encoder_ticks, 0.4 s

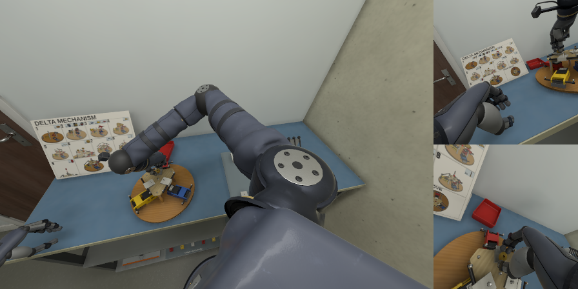R joints 88 34 -110 104 59 -99 142, 518 -216 130, 0 0 -100, 38 -93 0, 19, tips 14 30 125, 24 63 125, 6 64 125, -10 43 56, -22 42 51. L joints 36 31 -31 74 90 -56 -38, 613 144 101, -1 -47 -88, -68 65 -34, 20, tips 15 -30 124, 21 -64 126, 4 -64 125, -12 -65 122, -27 -67 110. Torso joints 796. Base. Head -55 46. Camera 96 -65 659, 40 -58 -72, -82 -57 0
3050,2438,801,3235,2724,917,3658,19,14,30,125,24,63,125,6,64,125,-10,43,56,-22,42,51,2455,2401,1695,2887,3073,1411,1614,20,15,-30,124,21,-64,126,4,-64,125,-12,-65,122,-27,-67,110,796,0,0,2048,1417,2568

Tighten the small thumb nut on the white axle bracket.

3103,2593,710,3387,2500,1228,3244,20,14,29,125,24,65,125,6,63,125,-10,42,58,-21,41,53,2453,2399,1695,2885,3074,1413,1610,19,15,-30,124,21,-64,126,4,-64,125,-12,-65,122,-27,-68,110,799,0,0,2048,1417,2568
